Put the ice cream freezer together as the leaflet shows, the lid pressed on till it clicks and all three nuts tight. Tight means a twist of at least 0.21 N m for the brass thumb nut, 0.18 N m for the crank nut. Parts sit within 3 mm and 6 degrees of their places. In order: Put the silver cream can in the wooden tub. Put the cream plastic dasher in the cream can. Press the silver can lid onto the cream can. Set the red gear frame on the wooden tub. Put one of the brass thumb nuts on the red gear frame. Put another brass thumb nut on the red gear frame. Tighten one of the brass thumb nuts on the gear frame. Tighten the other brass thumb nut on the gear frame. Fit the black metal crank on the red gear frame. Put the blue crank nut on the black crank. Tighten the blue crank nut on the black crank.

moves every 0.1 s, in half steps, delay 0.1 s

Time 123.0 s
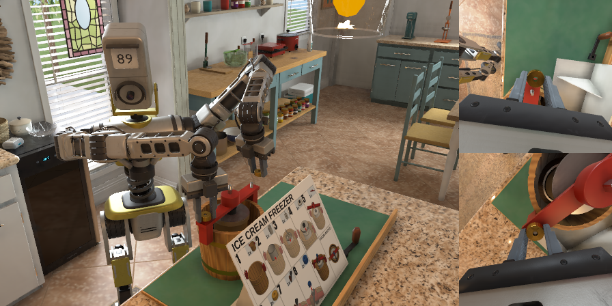C524 R482650474500600500593500537031e415608498 L522644528516597518575500434031e525576588

R501502499500590500500
R503502500500588500500
R503502500500588500500
R503502500500590500500
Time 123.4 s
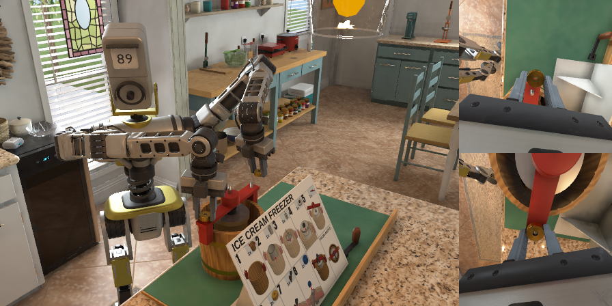C524 R482650474500600500596500472031e415607498 L522644528516597518575500434031e525576588

R503504500500590500500
R504504499500588500500
R504504499500582500500e501492504
R506504498499552499500 Le504506499
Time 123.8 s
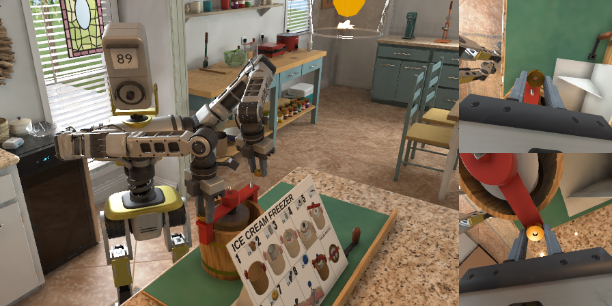C524 R482650474499600501559501419031e415607498 L522644528516597518575500434031e525576588

R506504498499520499500
hold
hold
R504504499499512499504
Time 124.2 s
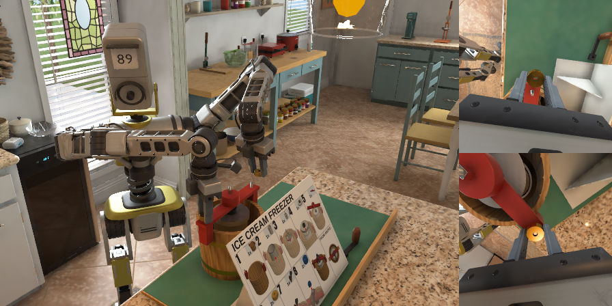C524 R482650475500600500545501411030e415606499 L522644528516597518575500434031e526577588

R503504500499528499500
R503504500500554500500
R503504500500578500500
R501504499500592500500
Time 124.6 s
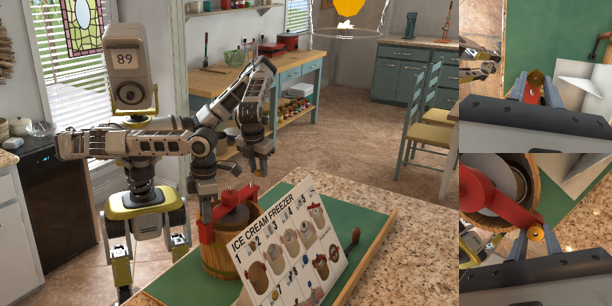C524 R482650475500600500517500401030e415605499 L522644528516597518575500434031e526577588

R501504499500594500500
R501504499500594500500
R501504499500594500500
R501504499500594500500
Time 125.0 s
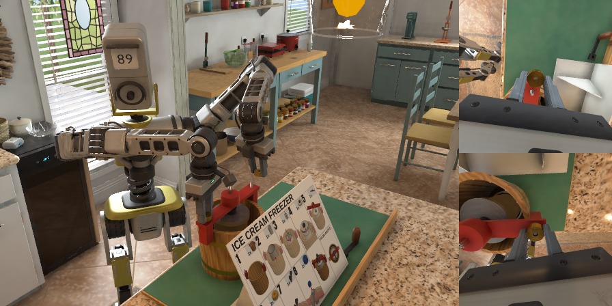C524 R482650475500600501450501414030e415605499 L522644528516597518575500434031e526577588

R501504499500594500500
R500504497500594500500
R500504497500594500500
R500504497499594501500
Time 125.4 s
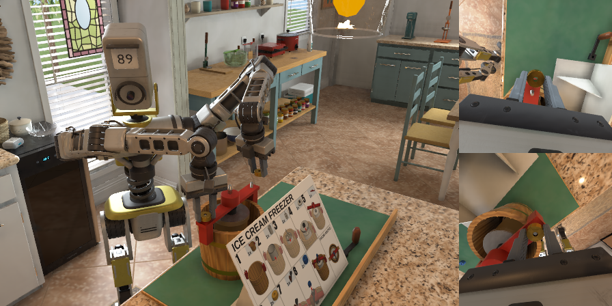C524 R482650475500600500409501458030e414604499 L522644528516597518575500434031e526577588

R500504497500594500500e501490507
R500504497500594500500
R500504497499594501500
R499504496500594500500
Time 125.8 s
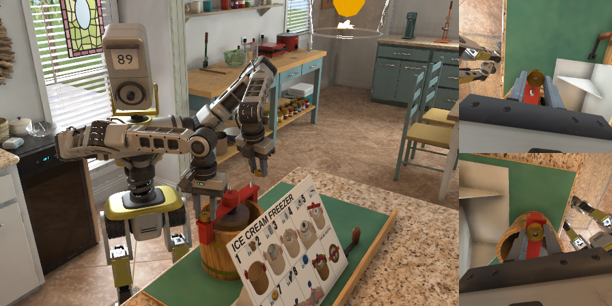C524 R482650475501600500406500535030e415602500 L522644528516597518575500434031e526577588

R497504497500594500500
R497504497501594501500
R497502497500594503500
R500502497499594501500
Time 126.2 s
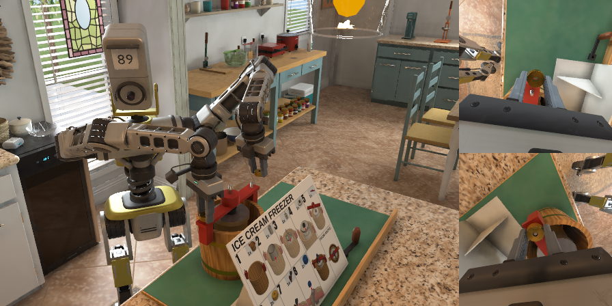C524 R482650475501600500450500587030e415601501 L522644528516597518575500434031e526577588

R500502497500588500500
R500502497500554500500
R499502499499520501500
hold
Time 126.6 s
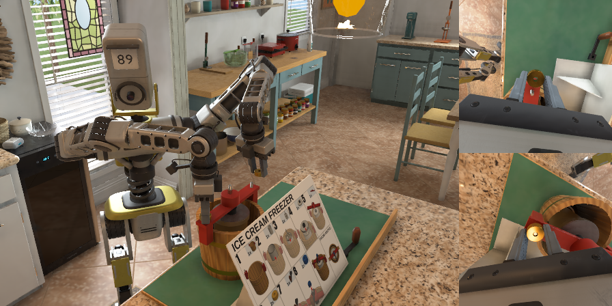C524 R482650475500600500497500600030e416600502 L522644528516597518575500434031e526577588

hold
L493500493
L488500484
R499502499500500500500 L484500476e500498473
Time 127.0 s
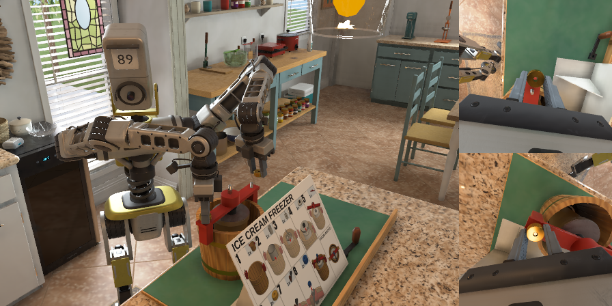C524 R482650475500600500499500600030e415600502 L521644527516597518575500434031e526577587

L480502475e508506469
L482504476
L484504476
L488504481e498504480
